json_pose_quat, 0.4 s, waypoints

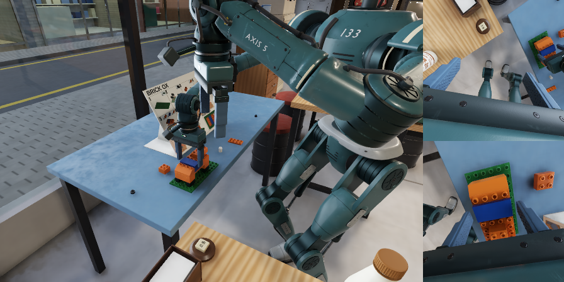R 522 -91 85, 0 0 -100, 70 -71 0, 78. L 512 169 359, 0 0 -100, 0 -100 0, 110. Base. Camera 634 619 575, -23 -84 -50, -97 26 0
{"right": {"position": [0.522, -0.091, 0.085], "rotation": [0.002, -0.925, -0.379, -0.002], "gripper": 0.078}, "left": {"position": [0.512, 0.169, 0.359], "rotation": [0.000, 1.000, 0.000, 0.000], "gripper": 0.110}, "base": [0.000, 0.000, 0.000]}

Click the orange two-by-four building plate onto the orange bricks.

{"right": {"position": [0.519, -0.091, 0.106], "rotation": [0.001, -0.925, -0.380, -0.001]}}
